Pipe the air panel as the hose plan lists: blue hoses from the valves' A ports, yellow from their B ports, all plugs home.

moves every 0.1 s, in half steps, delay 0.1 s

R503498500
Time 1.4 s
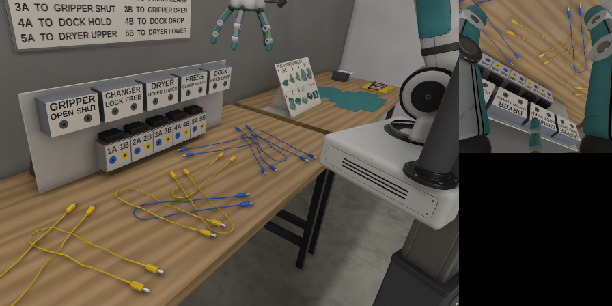C526 R514532506500600500418500443158t500410647i585472647m553573647r447573647l415472647e595456446

E500495
E500487
E500482
E500486
hold
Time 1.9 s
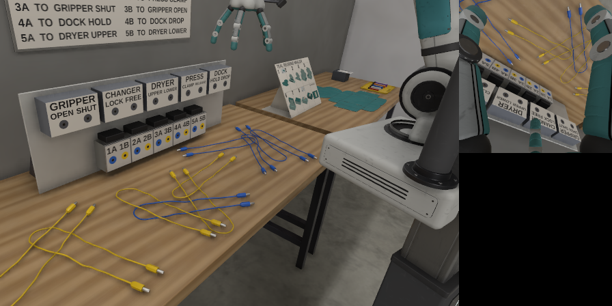C526 R514532506500600500418500443158t500410647i585472647m553573647r447573647l415472647e595456446

hold
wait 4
Rt500501501i499500500m500499500r500499500l501500500
Rt500520507i492503504m495493504r505494504l508504504
Rt500554510i472512509m482476509r519476509l528513509
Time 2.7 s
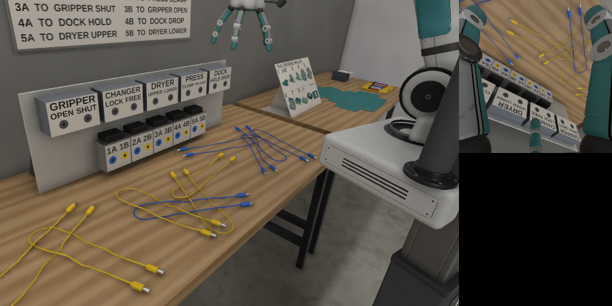C526 R514532506500600500418500443158t500411647i585472647m553572647r447572647l415472647e595456446

Rt500582500i451520509m469458510r533459510l548521509
Rt500595475i450520505m468457505r534458505l550522505
Rt500565474i466513501m478471501r523472501l534515501
Ri484506499r511486499l516507499
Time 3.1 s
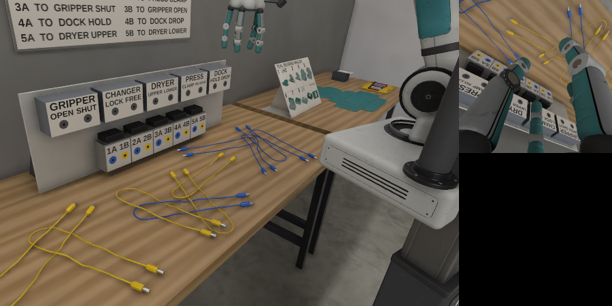C526 R514532506500600500418500443042t500507644i539491657m523533657r479534657l461493657e595456446

Rt500508494
Rt500498502i495501496m497495496r503495496l506500496
Rt500490508i492501484m496493484r504492483l508499484
Rt500481512i495498465m498496465r501495464l506496465
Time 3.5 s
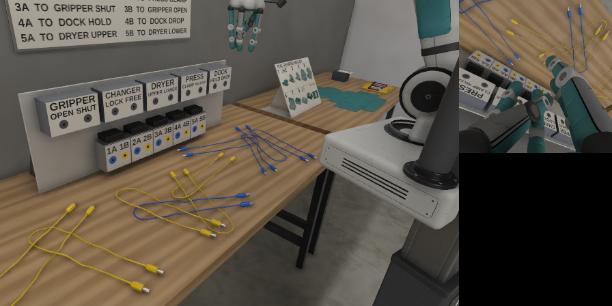C526 R514532506500600500418500443029t500520635i523496651m513519651r489520652l477498651e595456446

Rt500481511i501496458m501500458r496501458l499495458
Rt500484509i506496472m503505471r498502469l495495472
Rt500490505m502505483r498504483l494497488
Ri505498497m502504495r498504495l495498497
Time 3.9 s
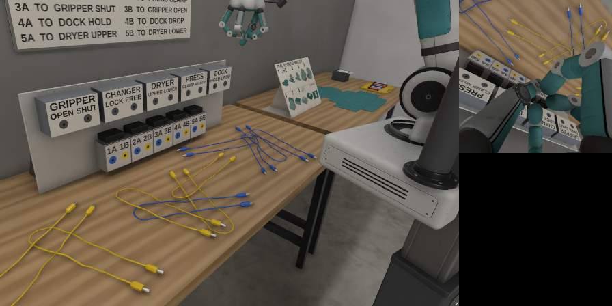C526 R514532506500600500418500443017t500502645i523493612m514518612r486519612l478493612e595456446

Ri502499496m501503497r498503498l497499497
Rt500511490m501502499l498499497
Rt500521479
Rt500520478
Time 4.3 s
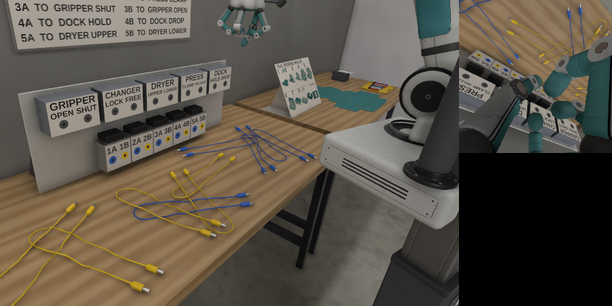C526 R514532506500600500418500443024t500506641i525492608m515522608r484522609l474492609e595456446

Rt500514479
Rt500509480
Rt500506480
Rt500503484
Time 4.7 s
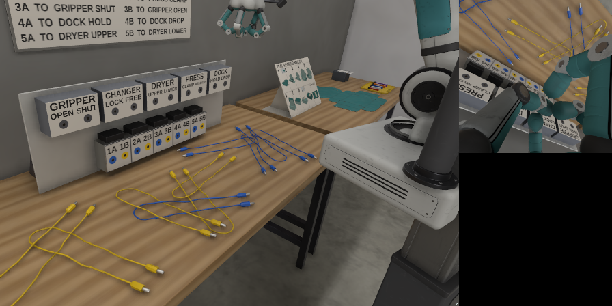C526 R514532506500600500418500443038t500527610i525492608m516522608r484522608l474491609e595456446

hold
hold
hold
hold
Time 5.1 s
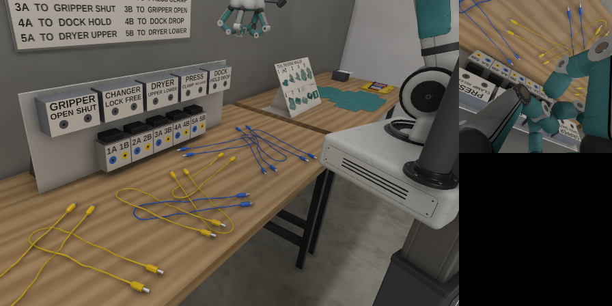C526 R514532506500600500418500443039t500528600i525492608m516522608r484522608l474491609e595456446

hold
R507496498
hold
hold
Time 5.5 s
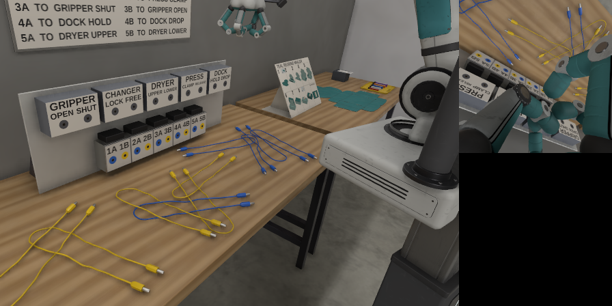C526 R515532506500600500418500443039t500528600i525492608m516522608r484522608l474491609e596455445

hold
Ri492503503r505493503
hold
Ri492503503r505493503
Ri491503502r505493502
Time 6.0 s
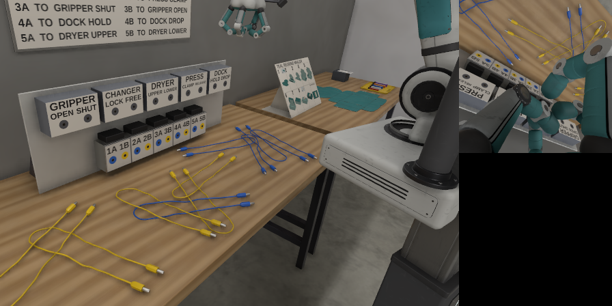C526 R515532506500600500418500443035t500528600i519494611m516522608r488517612l474491609e596455445

Ri491503502r506493502
Ri491503501r506493501
Ri491503501r506492501
Ri491503500r506492501
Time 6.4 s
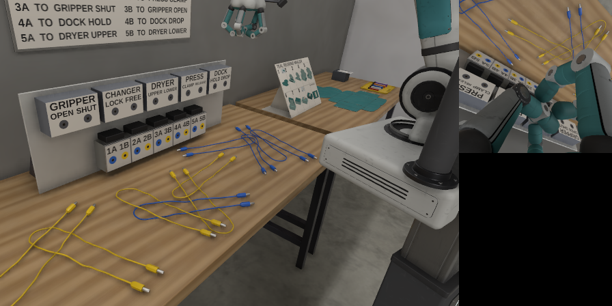C526 R515532506500600500418500443030t500527601i511497615m516522608r491511617l474491609e596455445

Ri492502501r506492501
Ri494501503r505494501
Ri496501504r504496503
Ri497501504r503498504
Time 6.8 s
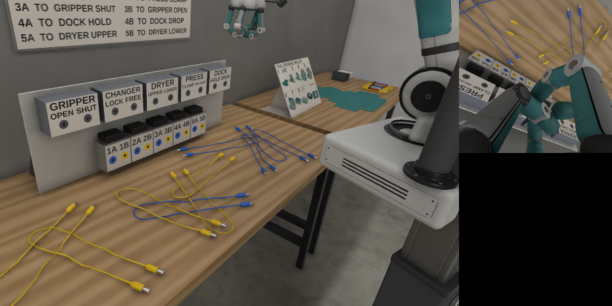C526 R515532506500600500418500443026t500528600i506497621m516522608r494505622l474491609e596455445

R503502500i499501505r502499504
R498522506508494497500i500501505r502500505
R488546514519486493500i501500505r501501505
R479566519529476491500i502500506r500502506
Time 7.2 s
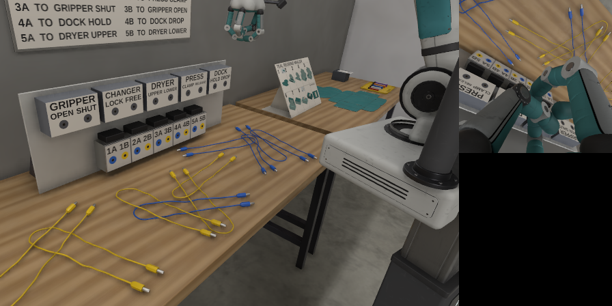C526 R513537508503600507421507439026t500528600i507498629m516522608r495506630l474491609e594456446

R473578519538466490500i502500506r499503506
R476580519542460491500i503499506r498503506
R479574519542456491500i504499506r497503506
R480570520539450494500i504498506r497504506
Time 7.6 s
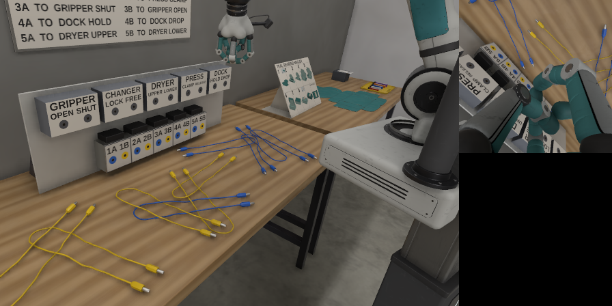C526 R507555513505593536442532425029t500528600i510497637m516522608r493509638l474491609e588458445

R482568518535448496500i504498506r497504506
R483566520528446498500i505498505r497504505
R483568520524444500500i505499505r497505505
R483570520520442498500i505499504
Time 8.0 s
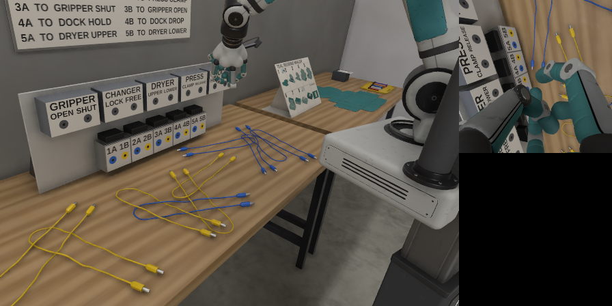C526 R503568518491584553472549418032t500528600i515495643m516522608r490514644l474491609e584460446

R482570521514440499500r499502502
R482572524507438501500
R482570524503438503500
R483566523497444503500
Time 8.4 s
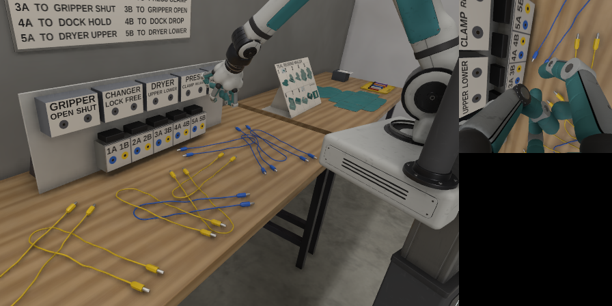C526 R497584523467580551510556418035t500528600i519494646m516522608r488517647l474491609e580464453

R485560521493450502500
R482558524493452502500
R481562526492452501500
R479566527489450498500
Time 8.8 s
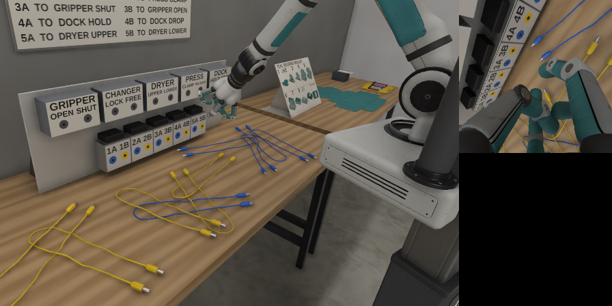C526 R492599527451581531540553426034t500528600i519494646m516522608r488516647l474491609e574473466

R478574529487448497500
R477582530488446495500
R480588530490448494500
R485588524492454493500
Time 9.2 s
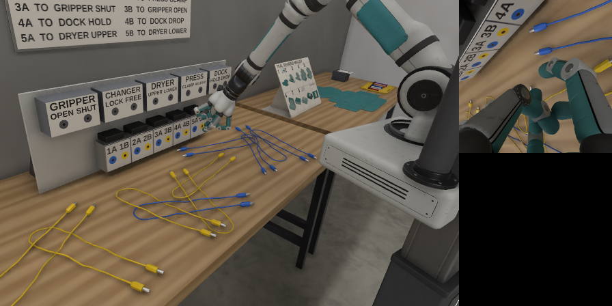C526 R486617532447585503569545443035t500528600i519494646m516522608r488516647l474491609e567492482

R494574513495468496500
R499554504497484497500
R502526501
hold
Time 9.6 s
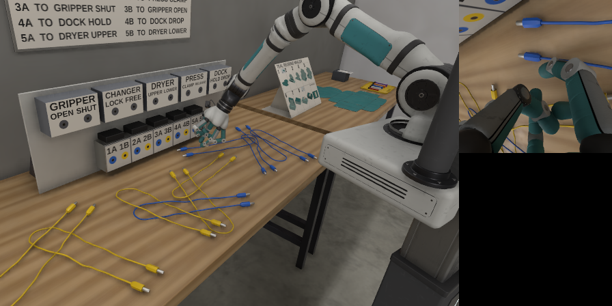C526 R485632534452587489581540457034t500528600i519494646m516522608r488516647l474491609e564505488

R503496500502500501500
hold
hold
hold
hold
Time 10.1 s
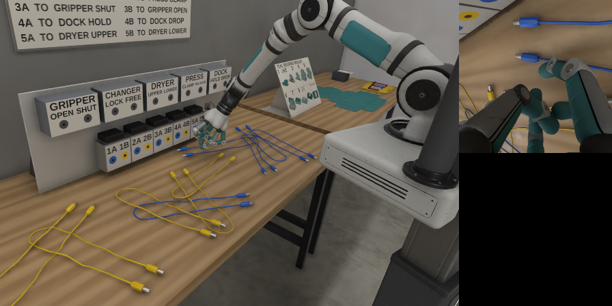C526 R485632534451587490581540457035t500528600i519494646m516522608r488516647l474491609e564505488

hold
R500496500
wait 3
Rl508503503
hold
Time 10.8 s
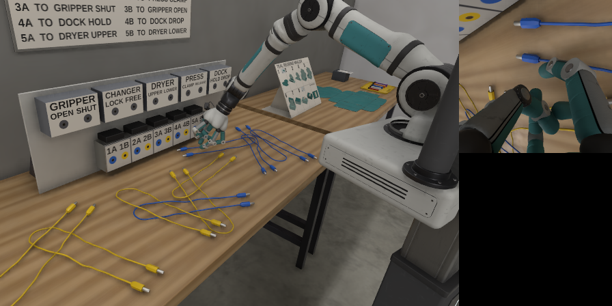C526 R484632534451587490581540457035t500528600i519494646m516522608r488516647l474491609e564505488

Rl508503503
R503498500l509503502
Rl509503502
Rl509503501
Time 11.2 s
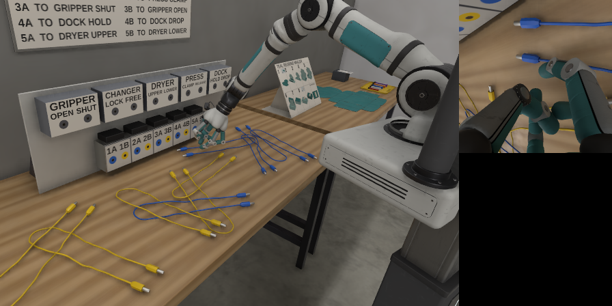C526 R484632534451587490581540457035t500528600i519494646m516522608r488516647l484495613e564505488

Rl509503501
Rl509503500
Rl509503500
Rl509503500
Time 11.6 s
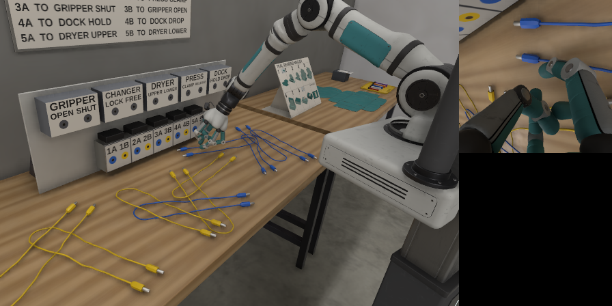C526 R484632534451587490581540457035t500528600i519494646m516522608r488516647l492498617e564505488

Rl509503500
Rl509503499
Ri496501500r502497500l509503499
Rl509503499
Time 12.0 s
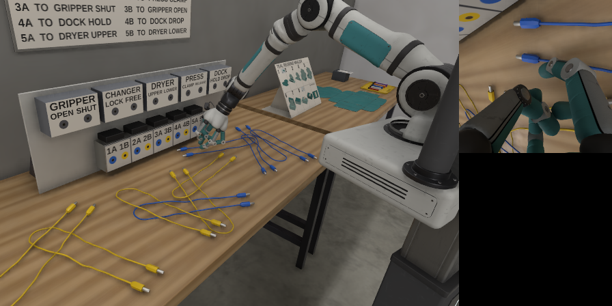C526 R484632534451587490581540457035t500528599i519494646m516522608r488516647l501501620e564505488

Rr502497500l509503498
Rl509503498
Rl509503496
hold
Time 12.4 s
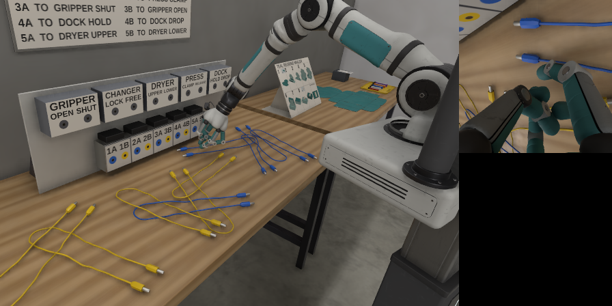C526 R484632534451587490581540457032t500528599i515495646m516522608r490513647l511504620e564505488

hold
hold
hold
hold
R487508497500502500500
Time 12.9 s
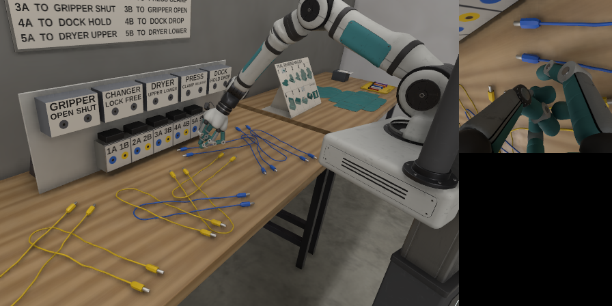C526 R484632534451587490581540457032t500528599i515495646m516522608r491513647l514505619e564505488

R471518494500504500500
R464524493500504500500
R466524494500504500500
R477524496500504500500
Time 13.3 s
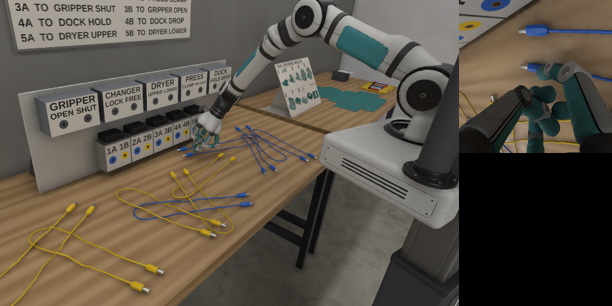C526 R477637533451587491580540455032t500529599i515495646m516522608r491513647l514505619e559512487

R487522497
R494520498
R498518499
R500510500
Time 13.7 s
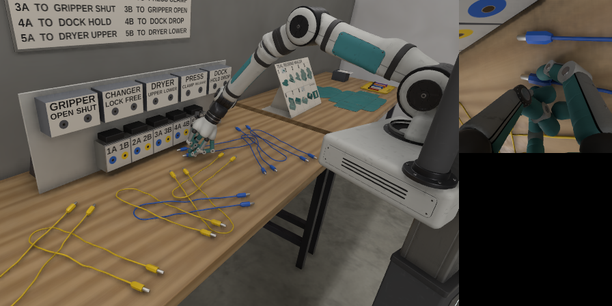C526 R474642533451587491580540454032t500529599i515495646m516522608r491513647l514505619e558516488

hold
Ri500500501
hold
Rr501501501
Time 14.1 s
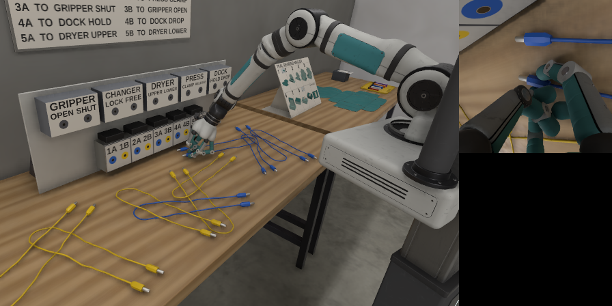C526 R474643533451587491579540454032t500529598i515495647m516522608r490513646l514505619e557517488

Ri501501501r501502501
Ri484506492r510488493
Ri483506491r512485490
Ri485506492r511487490
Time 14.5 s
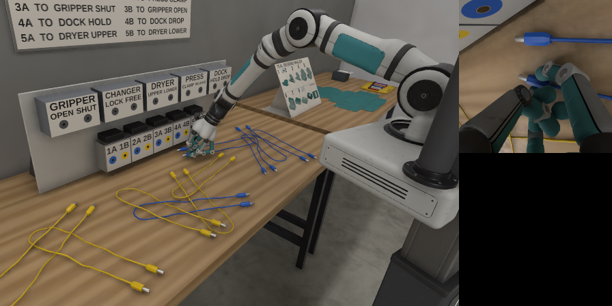C526 R474643533451587491579540454030t500529599i511495646m516522608r491509646l514505619e557517488

Ri490507494r511490492
Ri491508494r511492493
Rr510492493
Ri490508493
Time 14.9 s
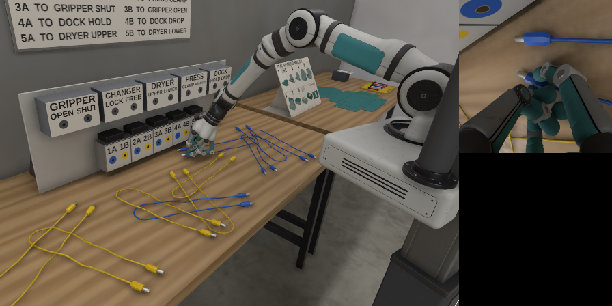C526 R474643533451587491579540454029t500529598i511494646m516522608r491508646l514505619e557517488

hold
hold
hold
R503496500
R503490500
